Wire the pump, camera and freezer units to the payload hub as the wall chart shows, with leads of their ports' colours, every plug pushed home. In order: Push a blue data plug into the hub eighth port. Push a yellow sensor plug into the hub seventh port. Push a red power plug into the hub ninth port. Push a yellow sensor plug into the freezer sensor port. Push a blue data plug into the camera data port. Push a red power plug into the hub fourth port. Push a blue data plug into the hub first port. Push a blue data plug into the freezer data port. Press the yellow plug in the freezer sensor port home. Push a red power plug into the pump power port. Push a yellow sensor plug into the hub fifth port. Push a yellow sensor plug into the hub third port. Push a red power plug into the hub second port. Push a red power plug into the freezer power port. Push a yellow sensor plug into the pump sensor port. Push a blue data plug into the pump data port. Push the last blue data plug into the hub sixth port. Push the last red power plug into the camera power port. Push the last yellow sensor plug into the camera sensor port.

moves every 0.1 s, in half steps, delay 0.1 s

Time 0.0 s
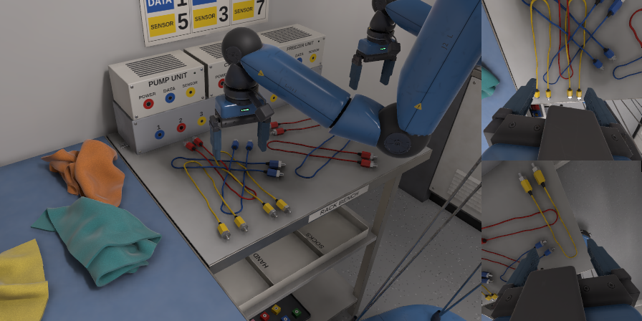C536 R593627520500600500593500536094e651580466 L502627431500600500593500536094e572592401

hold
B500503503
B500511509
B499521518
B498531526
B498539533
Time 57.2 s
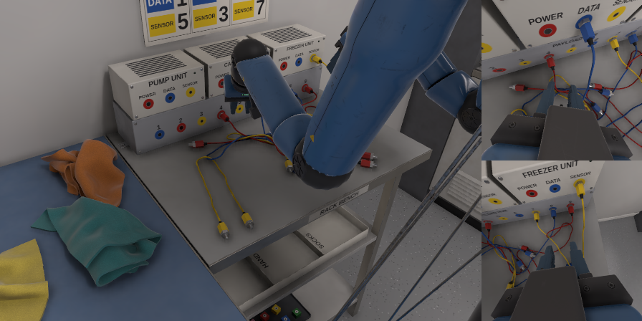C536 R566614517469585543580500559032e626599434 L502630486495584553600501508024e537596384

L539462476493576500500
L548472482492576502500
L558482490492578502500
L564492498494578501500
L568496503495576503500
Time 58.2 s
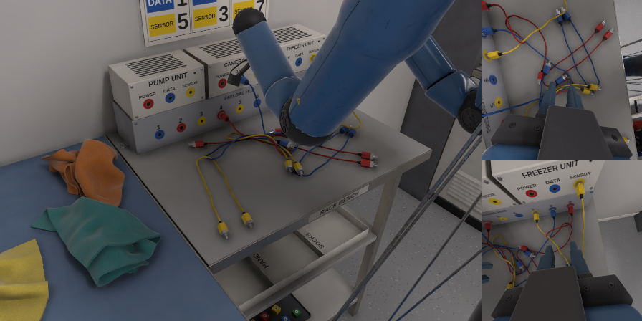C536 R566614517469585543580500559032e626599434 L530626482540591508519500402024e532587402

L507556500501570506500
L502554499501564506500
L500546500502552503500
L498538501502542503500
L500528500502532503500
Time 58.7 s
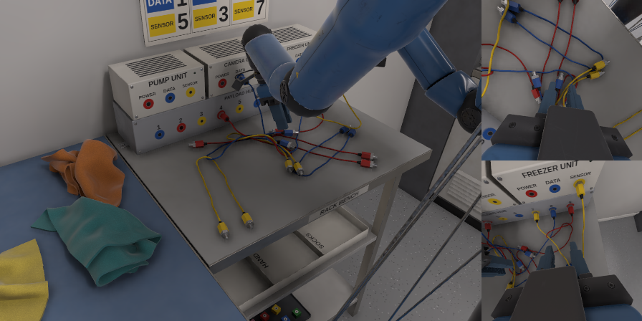C536 R566614517469585543580500559032e626599434 L531641482535593485461499408024e532580413

L500520500502524503500
L499510498
hold
L500500500500500500500
hold
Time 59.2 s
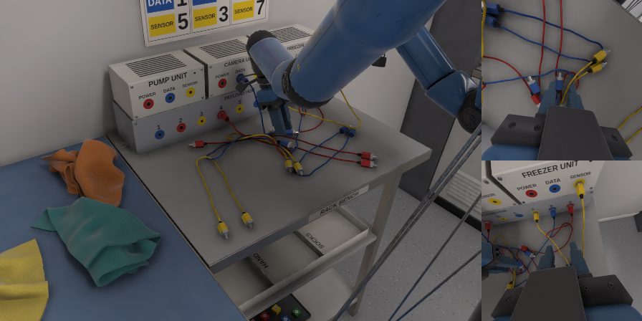C536 R566614517469585543580500559032e626599434 L531645482530593481448499414024e533577416

hold
L519500505499498498500
L539502509497498495500
L545502512497496495500
L542502512497496495500
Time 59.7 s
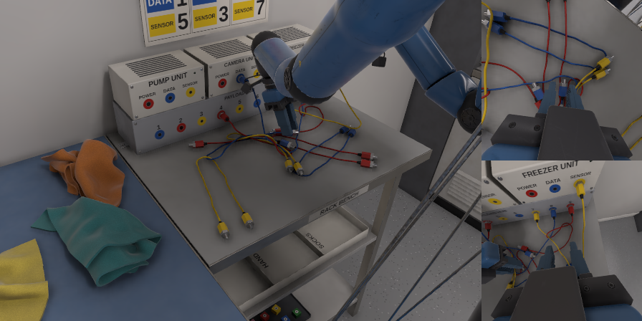C536 R566614517469585543580500559032e626599434 L537645483533592480449499414024e534576418

L536508508499496494500
L525514506500498496500
L514520503
L504520500
L502512499
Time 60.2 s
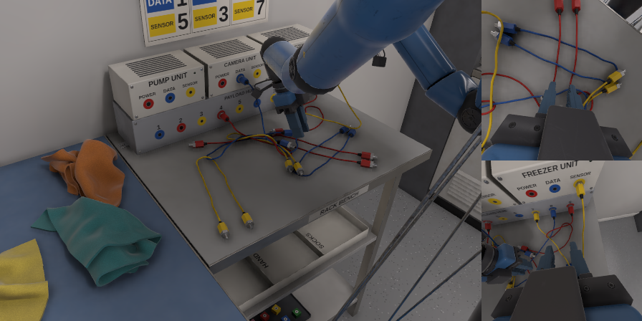C536 R566614517469585543580500559032e626599434 L544649485536591479451500413024e536573422

hold
L500500500
hold
hold
L500504500
L500508500
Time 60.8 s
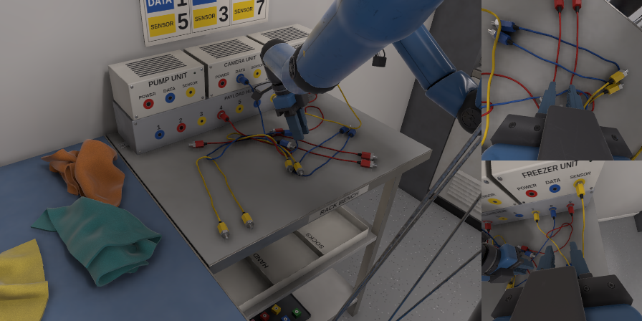C536 R566614517469585543580500559032e626599434 L544650485536591480451500413024e536572422

L499508498
L497506495
L495504491
L495502489
L495502489
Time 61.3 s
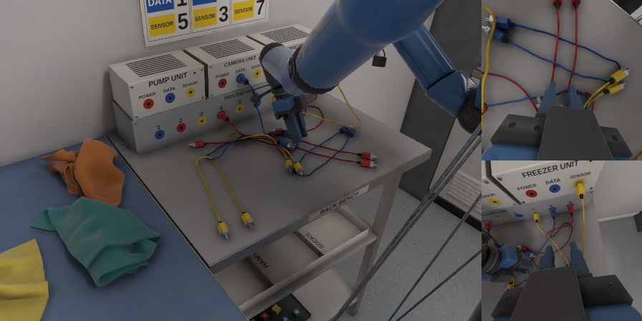C536 R566614517469585543580500559032e626599434 L543652484536591480451500413024e536573422

L495500489
L494498490
L494500490
L494500490
L496500490
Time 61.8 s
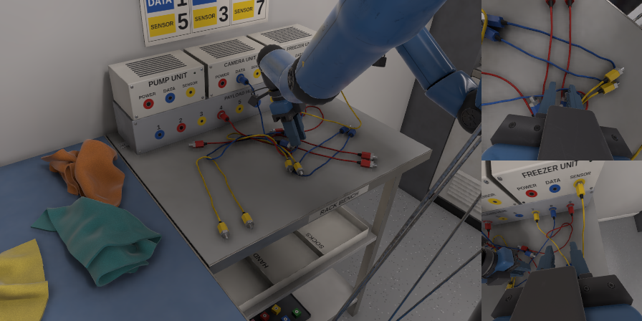C536 R566614517469585543580500559032e626599434 L541652481536591480451500413024e536576418

L496500490
L494500490
L493502493
L492504495
L492506498
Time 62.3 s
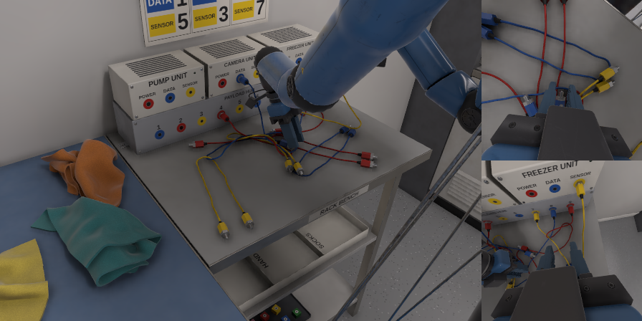C536 R566614517469585543580500559032e626599434 L540652479536591480451500413024e535578415

L492506502
L493506504
L491506505
L490506504
L490504504
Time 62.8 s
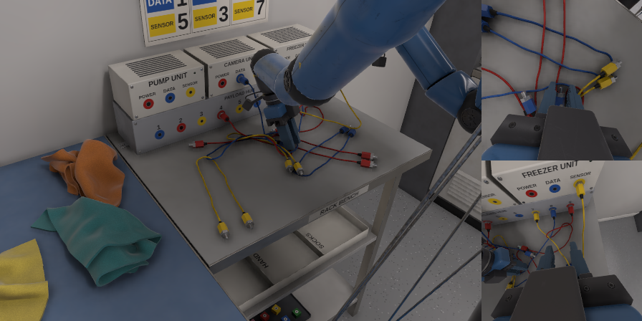C536 R566614517469585543580500559032e626599434 L538654480536591479451500413024e534576417

L491502505
L491502505
L491502505
L490500506
L489500505
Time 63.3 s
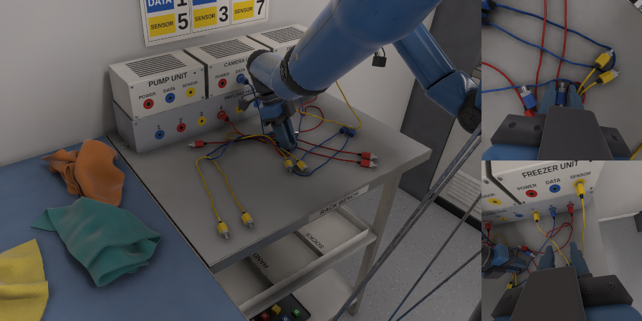C536 R566614517469585543580500559032e626599434 L535655481536591480451500413024e532573421

L489500505
L490500506
L493500504
hold
hold
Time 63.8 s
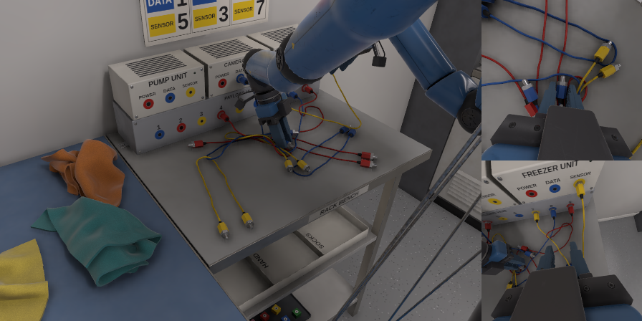C536 R566614517469585543580500559032e626599434 L533655482536591479451500413024e530569424

L500498500500500500476
hold
hold
hold
hold
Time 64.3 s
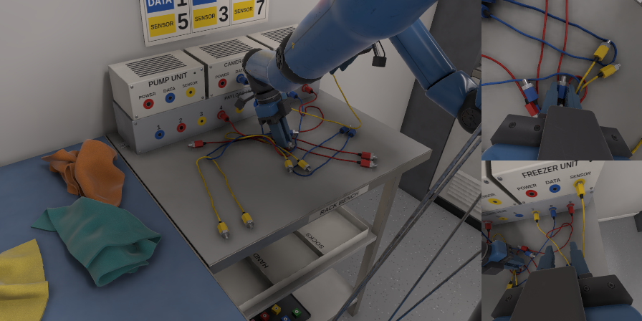C536 R566614517469585543580500559032e626599434 L533655482536591479451500413018e530569424

hold
hold
hold
L500474500500498500500
L500446500500492500500
L502426499500478500500
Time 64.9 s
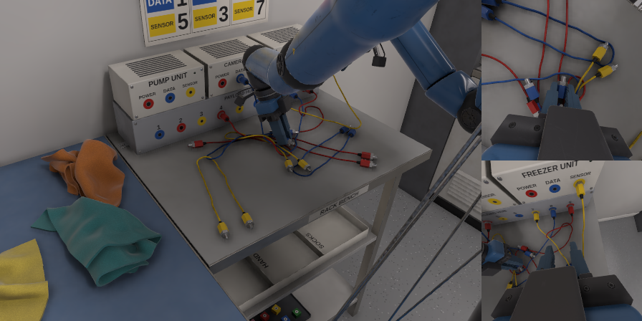C536 R566614517469585543580500559032e626599434 L533651483536591480452500412018e531571422

L502414499499464498500
L498410497499452498500
L492410495499442498500
L476422491499436498500
L452442487499434498500
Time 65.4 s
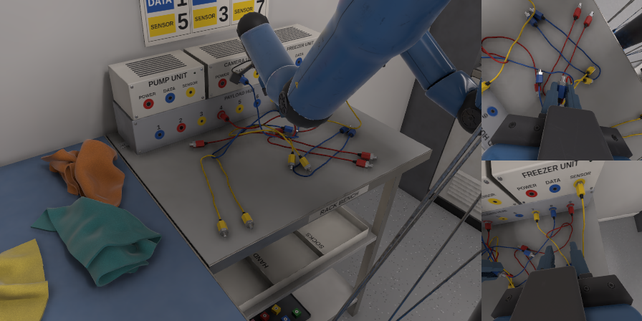C536 R566614517469585543580500559032e626599434 L531628482541591498493500400018e532583409

L426466480499432498500
L404486474500428500500
L392496473500428500500
L388498470500428500500
L388500470499428503500
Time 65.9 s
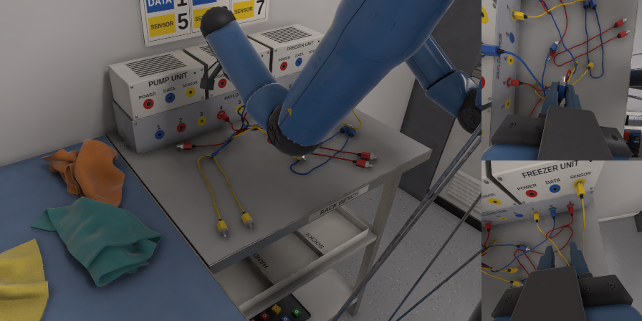C536 R566614517469585543580500559032e626599434 L507622476535591524557500418018e527589396

L389500472499428503500
L391500471500428500500
L388498470500428500500
L393500472499428503500
L400506475499430503500
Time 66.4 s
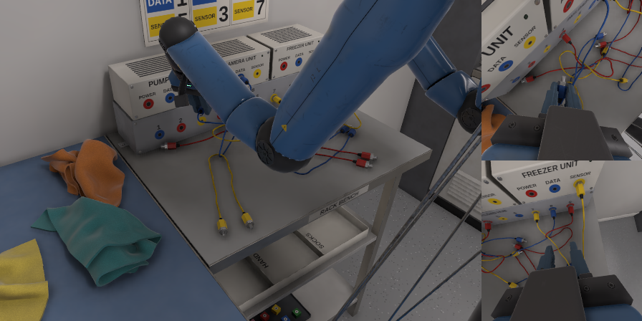C536 R566614517469585543580500559032e626599434 L476622468511591541597500475018e521591388

L415520480499432503500
L438540487501434502500
L462562495500436500500
L479580504498440501500
L488580512499450503500
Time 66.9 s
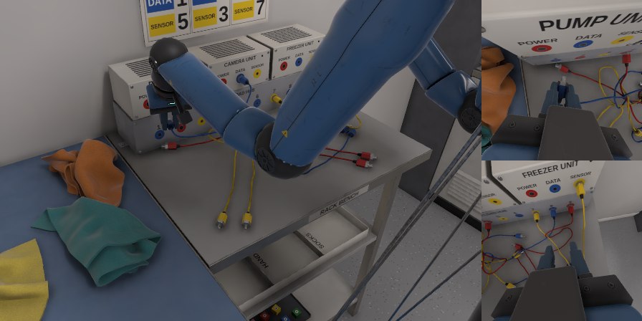C536 R566614517469585543580500559032e626599434 L457633464484591538592500538018e521592385

L488566519501464502500
L488544522500478500500
L488524522
L492510517
hold
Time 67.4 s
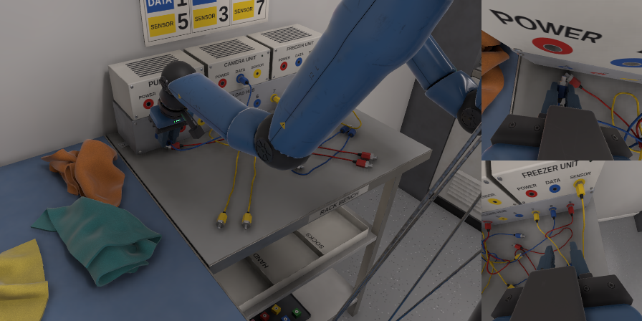C536 R566614517469585543580500559032e626599434 L454646469475591533580500559018e521591389

hold
hold
hold
L496502505508500505500
L493504511512500509500
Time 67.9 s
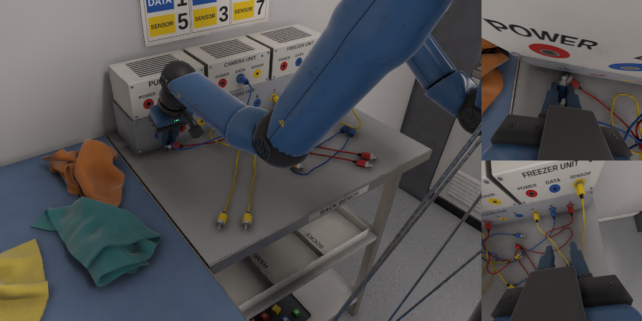C536 R566614517469585543580500559032e626599434 L453646470475591534581500559018e520590389

L493502511509500506500
L493498511
L490496514
L487498517501500502500
L484494524505502504500
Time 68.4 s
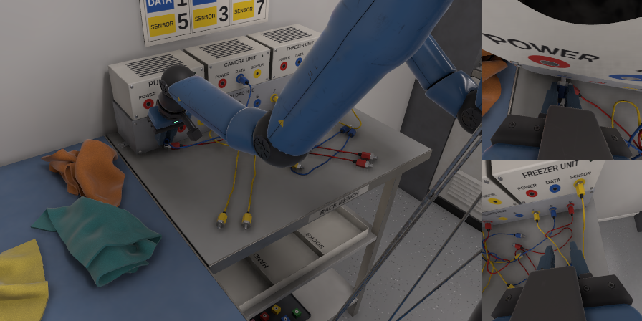C536 R566614517469585543580500559032e626599434 L451647472471588538580500559018e520590390

L482494525
L484494524
L489494516
L497496507504500502500
L502496499503500501500
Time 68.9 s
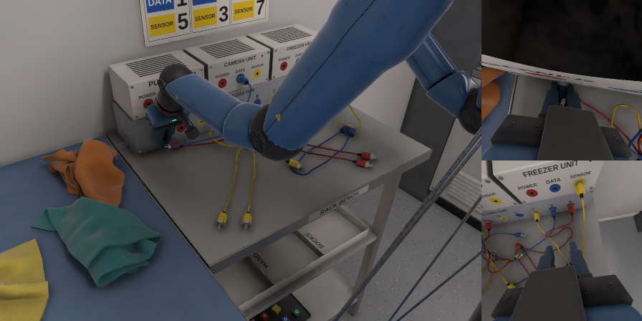C536 R566613517469585543580500559032e626599434 L450647474471588538581501559018e518588392

L503496498
hold
hold
R506512491498520501491 L504498500500502500511
R510528486497540499500
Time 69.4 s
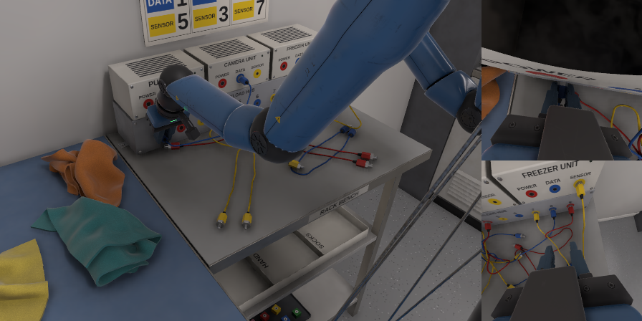C536 R566614517470585543582500558032e626599434 L450647474471588539580500559018e519589391

R513538480496554498500
R516544476494564499500
R518550475494570499500
R518552475494572499500
R516552476493572500500
